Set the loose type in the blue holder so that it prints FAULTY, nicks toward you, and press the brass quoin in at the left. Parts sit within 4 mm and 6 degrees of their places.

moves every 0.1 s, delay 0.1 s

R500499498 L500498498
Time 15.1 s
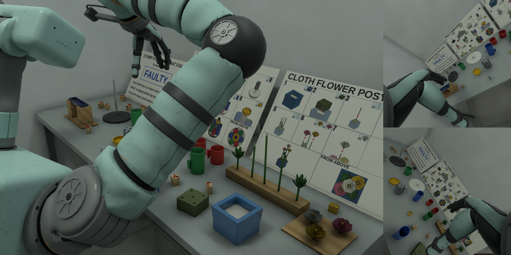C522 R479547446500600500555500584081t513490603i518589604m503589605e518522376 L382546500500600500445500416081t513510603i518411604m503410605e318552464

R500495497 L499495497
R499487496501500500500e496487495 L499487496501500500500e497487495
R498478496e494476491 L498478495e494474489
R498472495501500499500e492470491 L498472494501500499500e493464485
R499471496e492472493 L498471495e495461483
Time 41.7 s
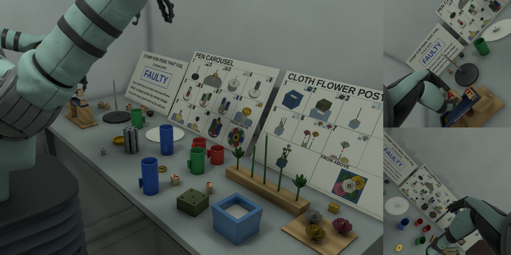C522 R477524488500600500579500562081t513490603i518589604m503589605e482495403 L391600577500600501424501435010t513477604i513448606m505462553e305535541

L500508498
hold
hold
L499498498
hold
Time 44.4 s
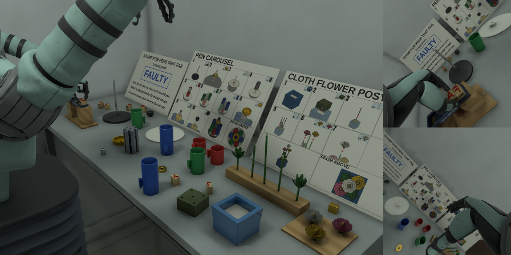C522 R477524488500600500579500562081t513490603i518589604m503589605e482495403 L393608576501600500425501434010t512477604i513448606m505462553e309534545

L500499499
hold
Lt502489497
hold
Lt502491498i501508497
Lt500497499i500503499
Lt500501500i500499500
Lt500501500i500499500
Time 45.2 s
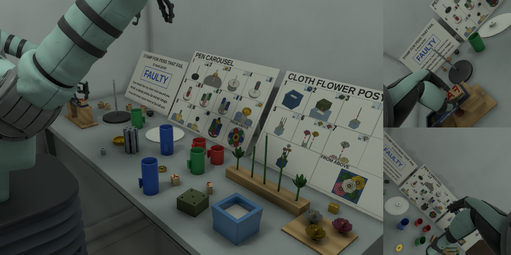C522 R477524488500600500579500562081t513490603i518589604m503589605e482495403 L393608576501600500425501434013t512480604i513446606m505462553e309534545

Lt500502500i500498500
Lt500502500i500498500
L500497499t500505500i500493500m500500501
L500493499t500507500i500491500m500501505
L500486498t500504500
L500476498t500501500m500500505
L503467501501499501500m500500505
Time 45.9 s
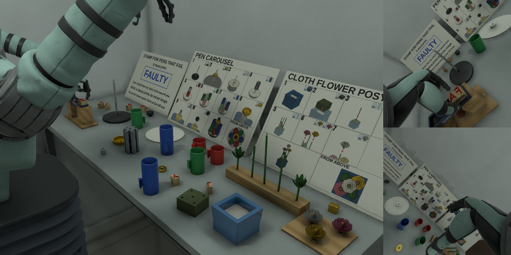C522 R477524488500600500579500562081t513490603i518589604m503589605e482495403 L394604576501600500425501434023t512485604i513437606m505463557e307534543

L511460506501497501500
L521457511501495501500m500501503
L531464517502493502500
L539473522503491503500m500500501
L543482524503489503500
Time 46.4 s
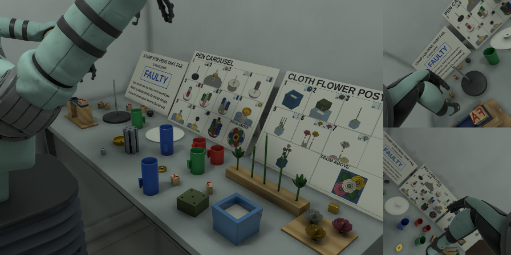C522 R477524488500600500579500562081t513490603i518589604m503589605e482495403 L406584584497600503433500426022t512485604i513437606m505464562e319530551

L545490525504489503500e558485524
L546497526504489503500e561487520
L545500526504488503500e563490515
L544510525503489503500e563499512
L541519524504490503500
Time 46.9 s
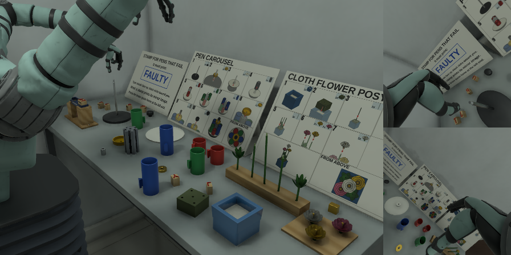C522 R477524488500600500579500562081t513490603i518589604m503589605e482495403 L429582597490599505448499414022t512484604i513437606m505463562e351525561

L536530521504491503500
L529538518503493502500
L521545513502495501500
L514548508502496501500
L507545504
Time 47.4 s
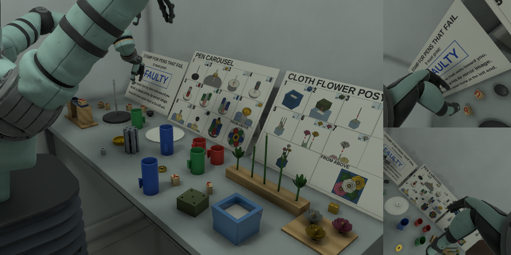C522 R477524488500600500579500562081t513490603i518589604m503589605e482495403 L445602607484599506461499408022t512484604i513437606m505463562e375536563

L502539502
L500529501
L499518499
L499508499501500500500
hold
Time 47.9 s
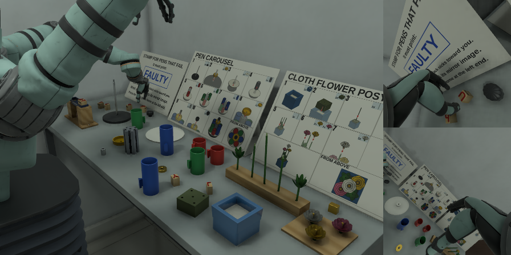C522 R477524488500600500579500562081t513490603i518589604m503589605e482495403 L447619608484598507462500408022t512484604i513437606m505463562e379544563

hold
hold
L501501497500499500500
L502504496500497500500
L502507496500496499500
L502508496500496499500
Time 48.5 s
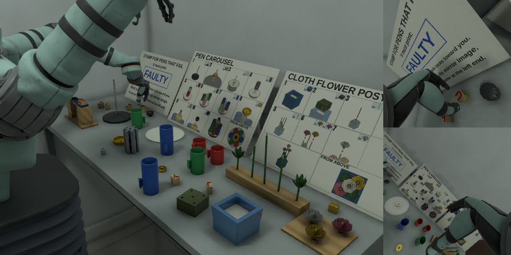C522 R477524488500600500579500562081t513490603i518589604m503589605e482495403 L448622607484599506465500406022t512484604i513437606m505463562e381545563

L502509497500497500500
L501509498
L500506498
L499503498
hold
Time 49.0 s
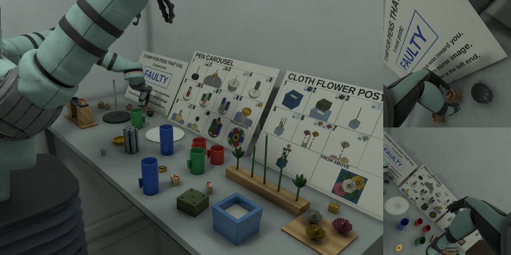C522 R477524488500600500579500562081t513490603i518589604m503589605e482495403 L448626607484599506468500405022t512484604i513437606m505463562e383548562

hold
L500498499
hold
Lt500497500i499503500
Lt500495500i499505500
L499498499501499500500i500506500
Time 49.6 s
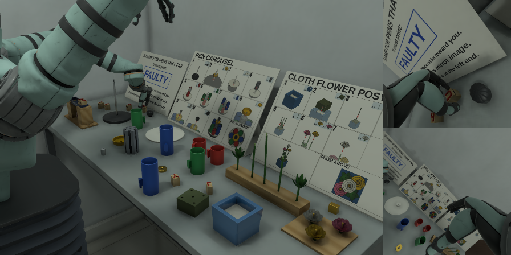C522 R477524488500600500579500562081t513490603i518589604m503589605e482495403 L448627607484599506468500405021t512483604i513438606m505463562e383549562

Lt500496500i500506500
L499498498500500500500t500496500i500506500
Lt500496500i500506500
L500498499t500496500i500506500
Lt500496500i501507500
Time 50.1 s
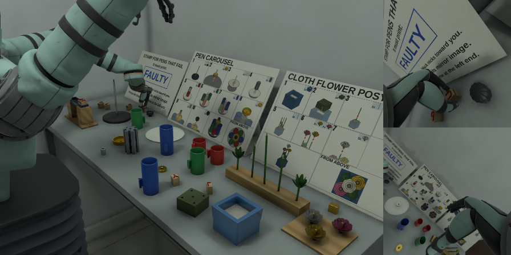C522 R477524488500600500579500562081t513490603i518589604m503589605e482495403 L448626606484599506468500405010t513477604i513446606m505463562e384548562

Lt500496500i501507500
Lt500497499i501505498
L499497499t501493498i501508497m500500498
L499493499t501488496i502511495m500500497
L499486499
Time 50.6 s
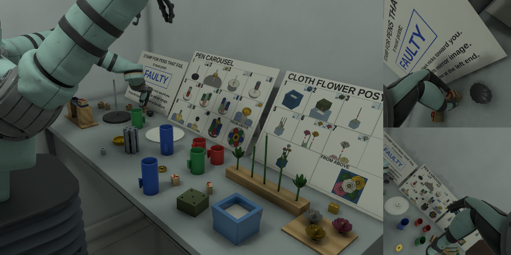C522 R477524488500600500579500562081t513490603i518589604m503589605e482495403 L448626607484599506468500405007t513476604i513450605m505463561e383548562

L498475498500499500500t501487496i502511496m500500497
L497465498500496500500t501488497
L495458497500490500500t501489497m500500497
L492454496500484500500
L489457495500479500500
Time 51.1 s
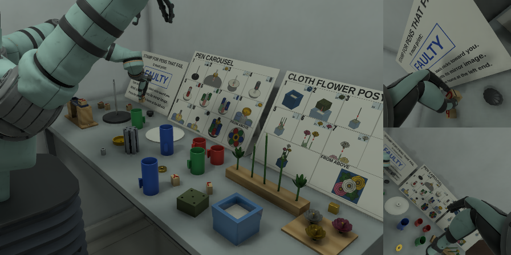C522 R477524488500600500579500562081t513490603i518589604m503589605e482495403 L446607606484599504482501402007t513476604i513450605m505463557e381537562

L487462494500475501500m500500498
L485467494500471501500
L484472494500469501500
L483477493500469501500m500500498
L483480493500468501500
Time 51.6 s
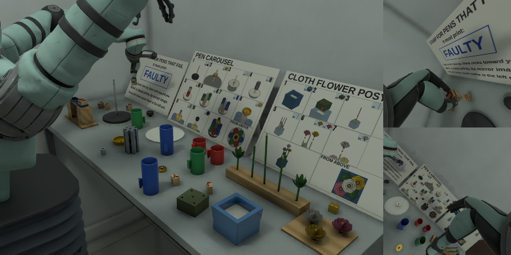C522 R477524488500600500579500562081t513490603i518589604m503589605e482495403 L439592603484599496528500404007t513476604i513450605m506463555e384528558

L482482493500467501500
L482484493500466501500
L482486493500466501500
L482487493500466501500
L481489493500466500500
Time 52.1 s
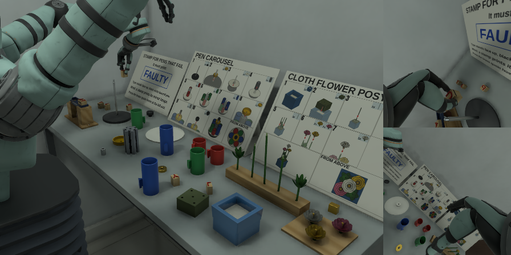C522 R477524488500600500579500562081t513490603i518589604m503589605e482495403 L429584599490599486583500444007t513476604i513450605m506463553e389525555

L481491492500466500500
L480492492500466501500
L480492492500466501500
L481493492499466501500
L481494492499466500500
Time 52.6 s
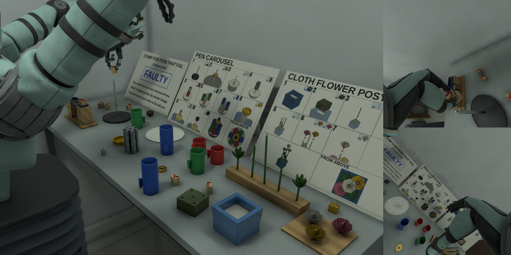C522 R477524488500600500579500562081t513490603i518589604m503589605e482495403 L420580596499599483600500498007t513476604i513450605m506463553e388525555

L480496492500466500500
L480496491500466501500
L480496491500466501500
L480497491499466500500
L480498491499466500500t502488497m500499499
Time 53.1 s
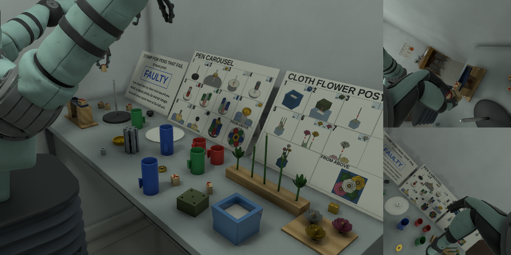C522 R477524488500600500579500562081t513490603i518589604m503589605e482495403 L411578593510599486581500559007t513476604i513450605m506463553e375525560

L481499490499466500500
L481499490500466500500
L480498491500465500500
L481499491500465500500
L482500491500466500500
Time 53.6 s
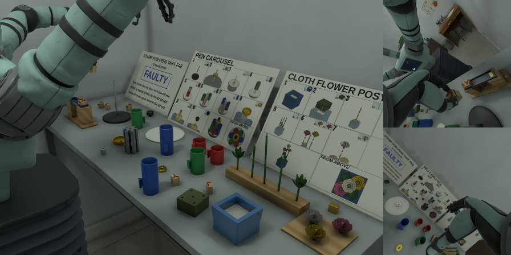C522 R477524488500600500579500562081t513490603i518589604m503589605e482495403 L401578589516599495529500596007t513476604i513450605m506462553e348532563

L482502491499466499500
L482505491499466499500
L483509491500466499500
L484514491500467499500
L485522492500470499500
